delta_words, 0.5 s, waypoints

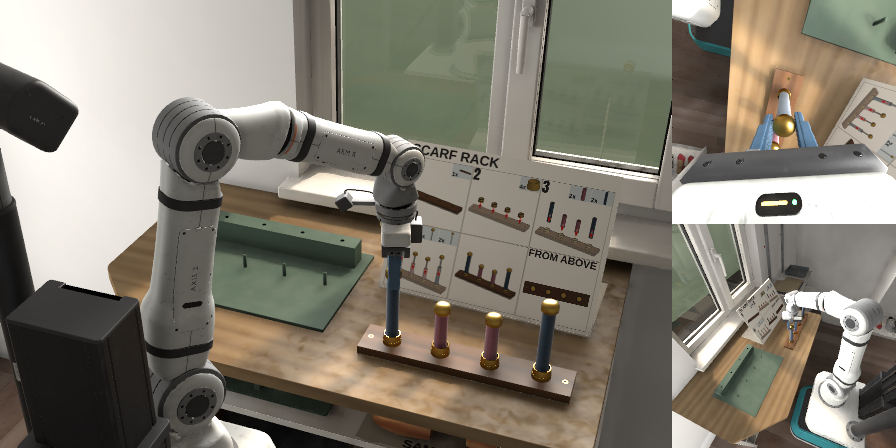R 91 876 1309, -1 100 0, 3 0 100, 29. Base. Camera 1038, -1 51 86, 100 1 0

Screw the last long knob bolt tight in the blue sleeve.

R up 1 cw 46 close 5 B500500500
